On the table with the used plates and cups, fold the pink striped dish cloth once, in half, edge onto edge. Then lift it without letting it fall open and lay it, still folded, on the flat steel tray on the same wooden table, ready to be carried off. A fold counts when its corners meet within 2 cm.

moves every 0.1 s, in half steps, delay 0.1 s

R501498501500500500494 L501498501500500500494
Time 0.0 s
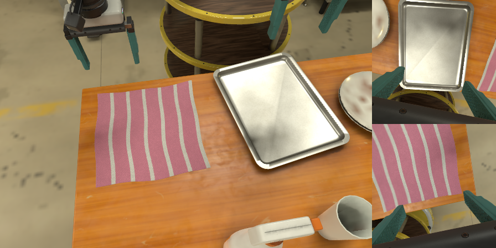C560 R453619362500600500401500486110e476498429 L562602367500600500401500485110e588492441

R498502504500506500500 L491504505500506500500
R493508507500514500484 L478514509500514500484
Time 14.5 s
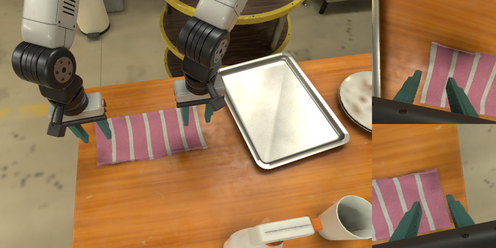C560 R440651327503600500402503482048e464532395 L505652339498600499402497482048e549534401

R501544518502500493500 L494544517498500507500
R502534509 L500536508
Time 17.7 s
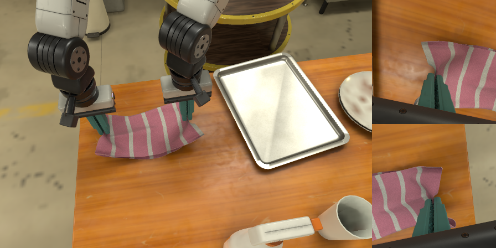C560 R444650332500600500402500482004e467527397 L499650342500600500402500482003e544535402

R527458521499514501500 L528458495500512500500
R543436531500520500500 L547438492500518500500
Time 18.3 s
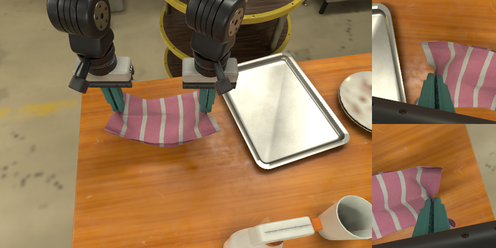C560 R458635341499600499400500505004e476512407 L512635338500600500400500505003e555526404

R580486551501536499500 L563488485500536500500
R581488553500536500500 L564490487500536500500
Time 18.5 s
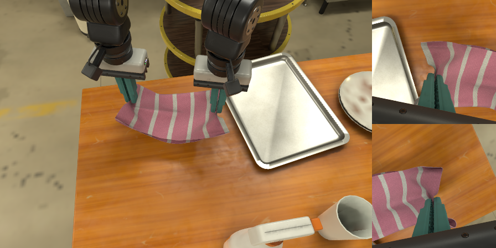C560 R466633346500600499402500519004e480507411 L519634337500600501402500518003e560525403

R583490551500536500500 L564490487500536500500
R583492551500536500500 L563492488500536500500
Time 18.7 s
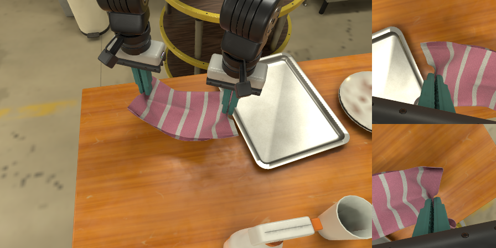C560 R475632352499600499405500532004e485503414 L526632335500600501405500532003e565524402

R584494550501536499500 L560494488497536500500
R589496549501536499500 L558496490497536500500
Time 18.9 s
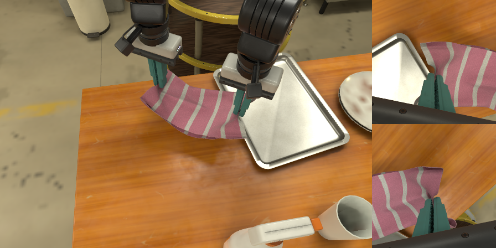C560 R484632357499600499410500544004e490500418 L532632333500600500410500544003e570523402

R593498548500538500500 L555498492500536500500
R594500546500538500500 L554500494501536499500
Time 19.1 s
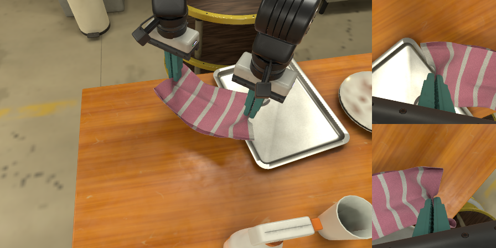C560 R494631362500600500417500556004e494498420 L538632332500600500417500556003e574523402

R597500543500536500500 L551500494500538500500
R597502543500536500500 L548502493500536500500
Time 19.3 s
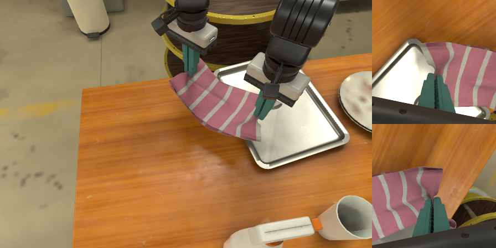C560 R502632366499600500424500565004e500496423 L543632331500600500423500564003e578523401

R597504543500536500500 L547502495500536500500e541512492
R597506543501536499500 L544506497500536500500
